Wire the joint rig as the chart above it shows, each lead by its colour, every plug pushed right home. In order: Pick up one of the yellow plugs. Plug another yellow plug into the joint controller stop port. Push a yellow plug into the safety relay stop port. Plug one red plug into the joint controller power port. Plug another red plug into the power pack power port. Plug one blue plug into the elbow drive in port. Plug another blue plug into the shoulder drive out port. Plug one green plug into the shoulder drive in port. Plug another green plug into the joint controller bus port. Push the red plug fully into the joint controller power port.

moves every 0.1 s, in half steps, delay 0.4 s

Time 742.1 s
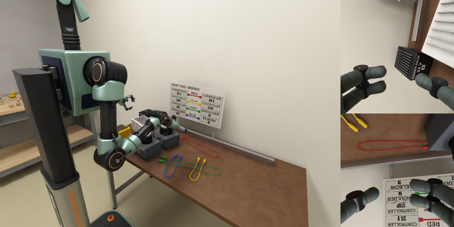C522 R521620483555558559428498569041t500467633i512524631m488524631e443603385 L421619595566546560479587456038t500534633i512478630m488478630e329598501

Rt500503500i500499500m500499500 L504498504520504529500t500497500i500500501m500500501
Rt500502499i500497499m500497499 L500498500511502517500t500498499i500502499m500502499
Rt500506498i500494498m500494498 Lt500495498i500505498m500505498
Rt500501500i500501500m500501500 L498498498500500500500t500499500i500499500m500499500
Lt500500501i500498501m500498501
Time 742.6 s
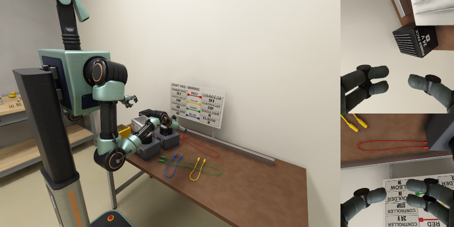C522 R521620483555558559428498569024t500478629i512519630m488519630e443603385 L423618598546549574432573493024t500522629i512481630m488481630e344602496

hold
hold
hold
R498498496 L498496496
R498496496
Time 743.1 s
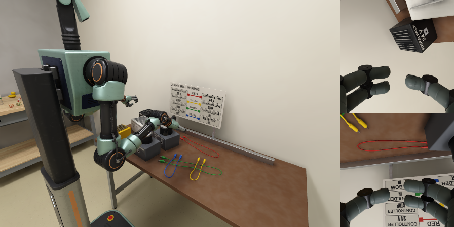C522 R521620483555558559428498569019t500481629i512517630m488517630e443603385 L423618599543549576427568497020t500519628i512482630m488482630e346603495

hold
R500498498
hold
B501497498
B502490491
L502498498 B505479482
B507468473
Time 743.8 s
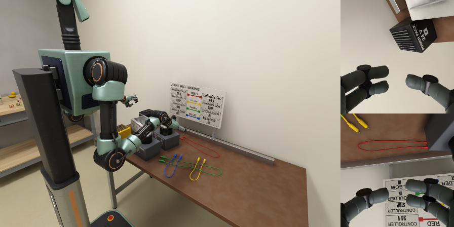C522 R521620482555558559428498569022t500480629i512519630m488519630e443603385 L423618598543549576427568497021t500520629i512481630m488481630e346603495

B509458465
B511451458
B512443451
B512440449
B513436446
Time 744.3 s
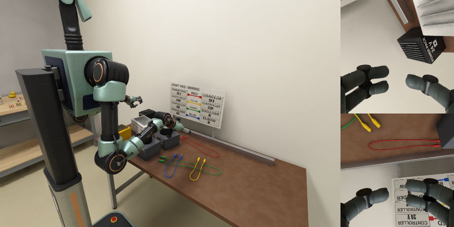C522 R530619473559558556431499573022t500480629i512519630m488519630e449603378 L438619594547549573427569501021t500520629i512481630m488481630e358603494

B513435445
B512438447
B512439447
B511444452
B510453459
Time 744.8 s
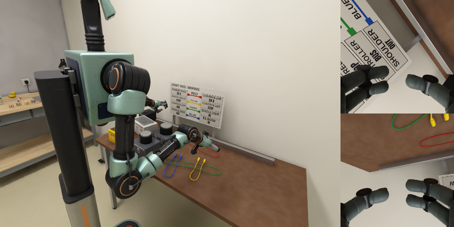C522 R562620435567559546444499583022t500480629i512519630m488519630e466603352 L490619569558549565428568513021t500520629i512481630m488481630e398603482

B509459465
B507470474
B505479482
B502492492
hold
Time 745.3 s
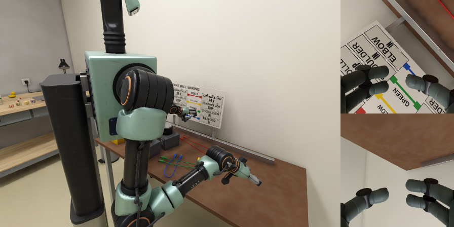C522 R591620379575559531463498593022t500480629i512519630m488519630e479603323 L549618525570549552432568527021t500520629i512481630m488481630e436603463

hold
hold
hold
hold
hold
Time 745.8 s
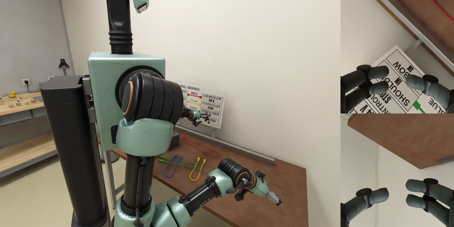C522 R596620363576558527468498595022t500480629i512519630m488519630e481603314 L563618512573549547434568531021t500520629i512481630m488481630e446603457

hold
hold
L495520490496502508500
L493542476493504520500
L492554456488508535500
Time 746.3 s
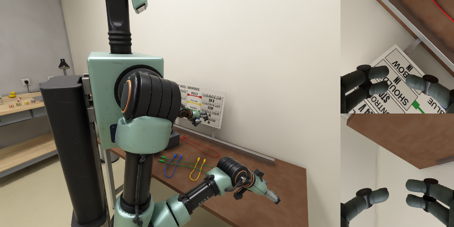C522 R596620364577558527468498595022t500480629i512519630m488519630e481603314 L562618512573549547434568531021t500520629i512481630m488481630e446603457

L489562441484512543500
L487570435482514547500
L487576437480514547500
L489580441478514547500
L489582446477514549500
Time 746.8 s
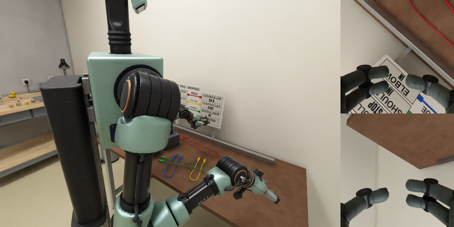C522 R595620364577558527468498595022t500480629i512519630m488519630e481603314 L561627508566562542425559530021t500520629i512481630m488481630e449604453

L492576454475514549500
L494572460473512550500
L494566470476508541500
L497562476482506533500
L495552486489504523500
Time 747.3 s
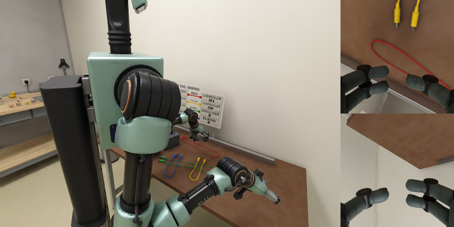C522 R596620364577558527468498595022t500480629i512519630m488519630e481603314 L557649491536591521410528533021t500520629i512481630m488481630e464603447

L496538494495502510500
L496522498
L498506500498500500500
L498498500
hold
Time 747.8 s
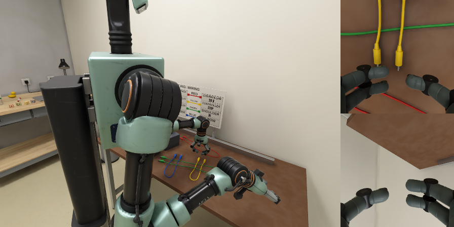C522 R596620364577559527468498595022t500480629i512519630m488519630e481603314 L556668483502600501407501538021t500520629i512481630m488481630e482595451

L496500498
L493506490
L489512483502498500500
L487516481502496500500
L489516485
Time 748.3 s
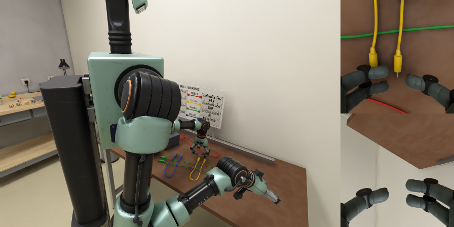C522 R596620364577558527468498595022t500480629i512519630m488519630e481603314 L555671482500600499408500538021t500520629i512481630m488481630e483594452

L493518488500498500500
L496518494
L498514498
L498506500
L490504501
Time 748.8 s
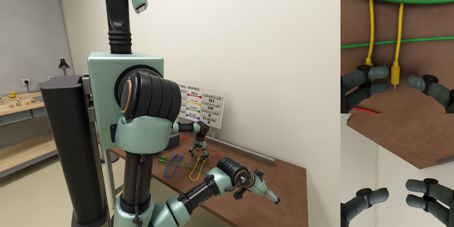C522 R596620364577558527468498595022t500480629i512519630m488519630e481603314 L553674479500600500407500537021t500520629i512481630m488481630e481596450

L486504503
L488508503
L494510500
Lm500499501
hold
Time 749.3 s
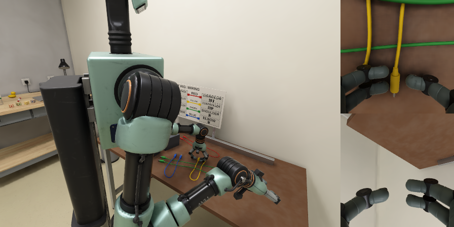C522 R596620364577558527468498595022t500480629i512519630m488519630e481603314 L552677478501600500407500536021t500520629i512481630m488481630e481596450

hold
hold
Lt500496501i500504501m500504501
Lt500495500
Li500505500m500505500
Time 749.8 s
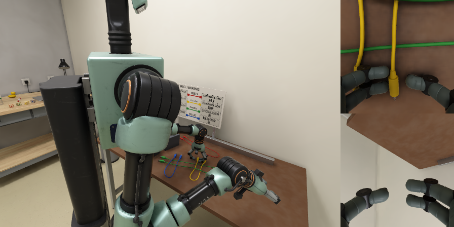C522 R596620364577558527468498595022t500480629i512519630m488519630e481603314 L551679479500600500407500536021t500520629i512481630m488481630e481596450

L496500500t500496500i500505500m500505500
Li500505500m500505500
Lt500497500i500505500m500505500
Lt500501500i500501500m500501500
Lt500494496i500506497m500506497
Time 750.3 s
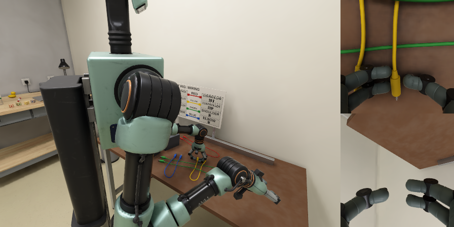C522 R596620364577558527468498595022t500480629i512519630m488519630e481603314 L551679478500600500407500536015t500516629i512484631m488484631e481596450

Lt500487492i500511494m500511494
Lt500483488i500514491m500514491
L498498500t500484489m500514492
L498488500
L498474500t500485491i500513493
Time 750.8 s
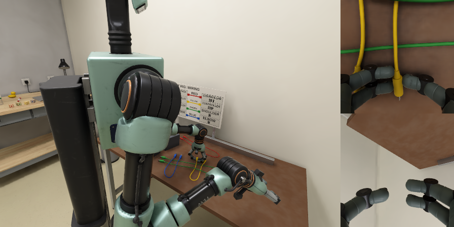C522 R596620364577558527468498595022t500480629i512519630m488519630e481603314 L551679478500600500407500536008t500514629i512489631m488489631e481596450

L498464498
L498462498
L500474500
hold
hold
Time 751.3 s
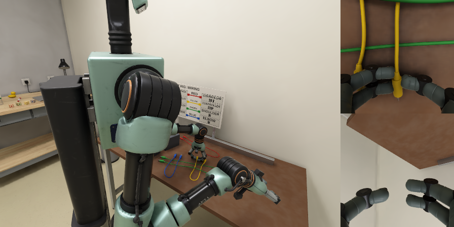C522 R596620364577558527468498595022t500480629i512519630m488519630e481603314 L551676479500600500407500536005t500512628i512490629m488490630e480596449

L498498500
hold
L492486502496500498500
L484466507490500497500
L471454516480500493500
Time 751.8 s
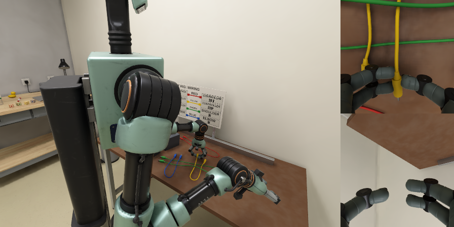C522 R596620364577558527468498595022t500480629i512519630m488519630e481603314 L551672479500600500407500536005t500512628i512490630m488490630e479597449

L457452524469502488500
L449456529461502484500
L448460531459502484500
L448462531459502484500
L448464531459502484500
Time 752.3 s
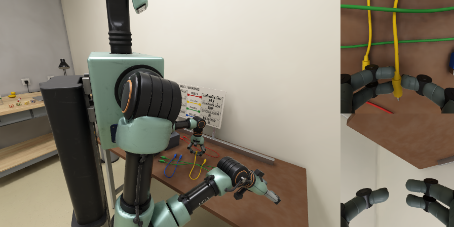C522 R596620364577558527468498595022t500480629i512519630m488519630e481603314 L548665480503600492407505536005t500512628i512490630m488490630e474598452

L447468529459502484500
L449472527459500484500
L455474524465500486500
L467474520473500489500
L480480509484500493500
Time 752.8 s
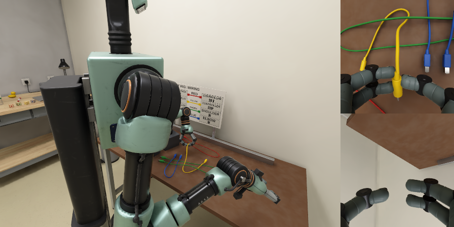C522 R595620364577558527468498595022t500480629i512519630m488519630e481603314 L535655487516589457410531531005t500512628i512490630m488490630e457596473

L490490503
hold
hold
hold
hold
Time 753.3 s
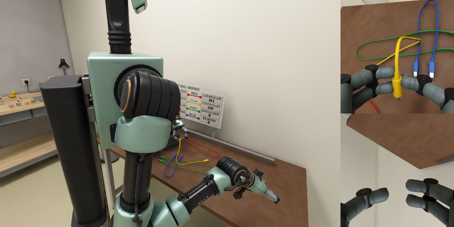C522 R595620364577558527468498595022t500480629i512519630m488519630e481603314 L525648493525571435415548520005t500512628i512490630m488489630e449590484

hold
hold
hold
hold
hold
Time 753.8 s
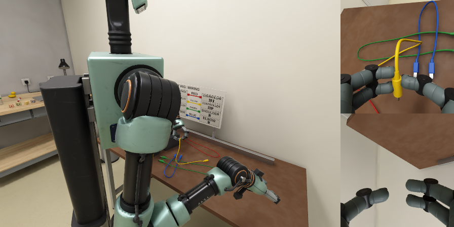C522 R596620364577558527468498595022t500480629i512519630m488519630e481603314 L525648493525571434415548520005t500512628i512490630m488489630e448590484

hold
hold
hold
hold
hold
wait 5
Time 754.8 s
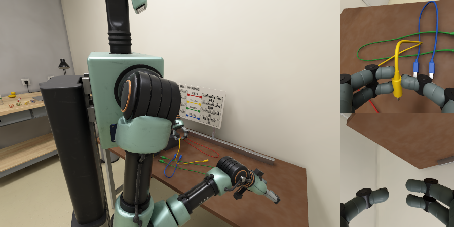C522 R596620364577558527468498595022t500480629i512519630m488519630e481603314 L525648493525571434415548520005t500512628i512490630m488489630e448590484

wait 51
L500498498
L502498496 B500500501
L504498494500502500500 B500501503
L505496490 B500501505
L509498489500502500500 B501501506
L511498487500504500500 B501502507
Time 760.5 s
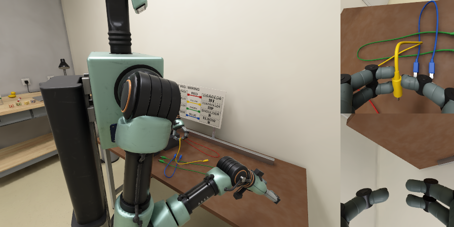C522 R595620364577558527468498595022t500480629i512519630m488519630e481603314 L525648493525571434415548520005t500512628i512490630m488489630e448590484

L515498485500504500500 B501502509
L517498483500504500500 B501502511
L519498479500506500500 B501503513
L521498477500506500500 B501503514
L523498477500506500500 B501503515
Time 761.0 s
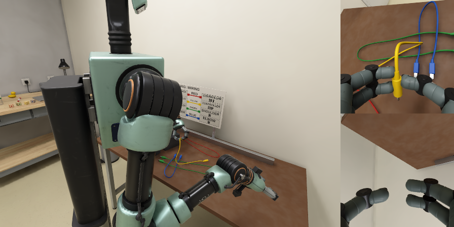C522 R596620368576558529466498594022t500480629i512519630m488519630e482603315 L525648493525571434415548520005t500512628i512490630m488489630e449591483

L527496475500506500500 B501503516
L529498472500508500500 B501504518
L528498470500508500500 B502504519
L532498470500508498500 B502504520
L534498468500508500500 B502505521
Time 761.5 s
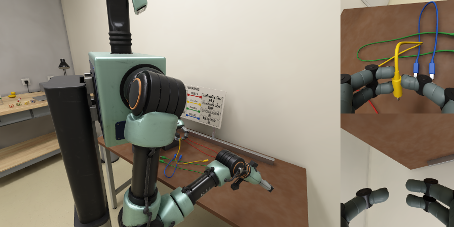C522 R596620376575558532462498592022t500480629i512519630m488519630e485603318 L525648493525571434415548520005t500512628i512490630m488489630e450592482

L532498466500508500500 B501505521
L532498466502508500500 B502505522
L534496466502508500500 B502505523
L538496464500510500500 B502505523
L540498464500510500500 B502505524
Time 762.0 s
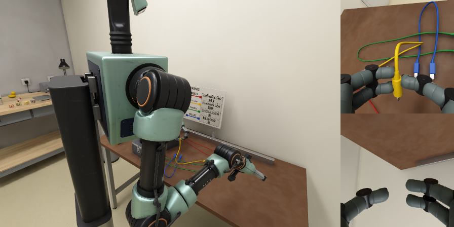C522 R595620391572559538454498589022t500480629i512519630m488519630e489603323 L525648493525571434415548520005t500512628i512490630m488489630e452593480

L538498464500510500500 B502505524
L536498464500510500500 B502505524
L536498462500508500500 B502505524
L538496462500508500500 B501505524
L536498464500510500500 B501505524
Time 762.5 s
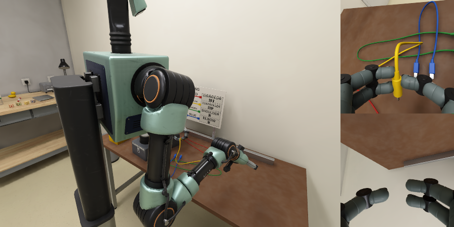C522 R593620406568558544446498584022t500480629i512519630m488519630e493603329 L525648493525571434415548520005t500512628i512490630m488489630e453593478

L536496464502510498500 B502505524
L534498466502508500500 B502505523
L536498468500508500500 B502505522
L534498468500508500500 B502505521
L532498466500508500500 B502504521
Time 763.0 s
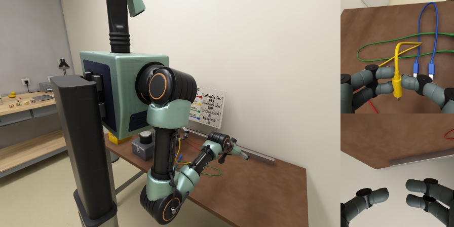C522 R589620422564558550439498579022t500480629i512519630m488519630e497603336 L525648493525571434415548520005t500512628i512490630m488489630e455591477

L530498468500508500500 B501504521
L528496470500508500500 B501504519
L527496473500508500500 B502504518
L525498475500506500500 B502504517
L525498479502506500500 B501503516
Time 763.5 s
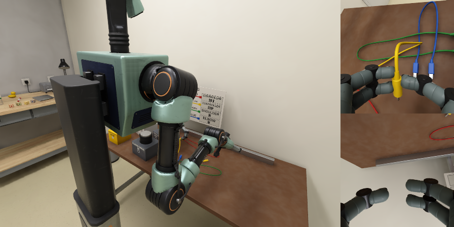C522 R585620436559558555432498574022t500480629i512519630m488519630e500603343 L525648493525571434415548519005t500512628i512490630m488489630e455588477

L523498479502506498500 B501503514
L519496479500504498500 B501503512
L515498481500504500500 B501503511
L511498485500504500500 B501502510
L511496487500504500500 B501501509
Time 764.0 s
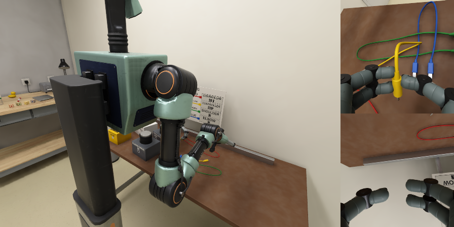C522 R581620446556559559428498569022t500480629i512519630m488519630e502603349 L524648493525571434414548519005t500512628i512490630m488489630e456583478

L509498489 B500501507
L508498492 B500501505
L502498494500502500500
L500496496 B500500501
hold
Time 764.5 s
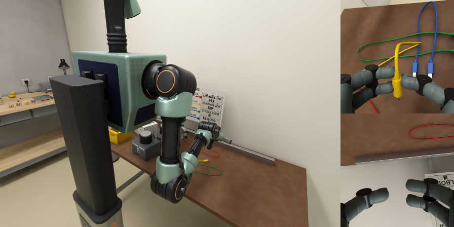C522 R578620453553558561425498566022t500480629i512519630m488519630e503603352 L524648493525571434415549519005t500512628i512490630m488489630e456580479

hold
R496520508497504510500
R493542520491510524500
R490554537484520539500
R487562549479526551500
